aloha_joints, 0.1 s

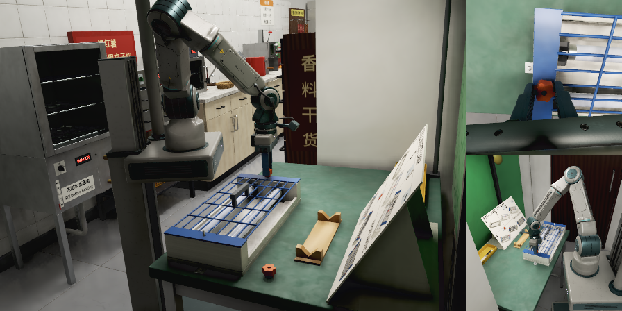R joints 86 43 64 136 -64 44 -140, 350 -186 89, -1 -1 -100, -23 -97 1, 28. Torso joints 571. Base. Camera 360 -1363 485, -9 96 -28, 99 8 -7
[1.500, 0.749, 1.121, 2.368, -1.115, 0.764, -2.444, 0.25, 0.571, 0.000, 0.000, 0.000]

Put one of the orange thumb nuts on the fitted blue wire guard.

[1.488, 0.748, 1.106, 2.369, -1.126, 0.754, -2.418, 0.16, 0.571, 0.000, 0.000, 0.000]
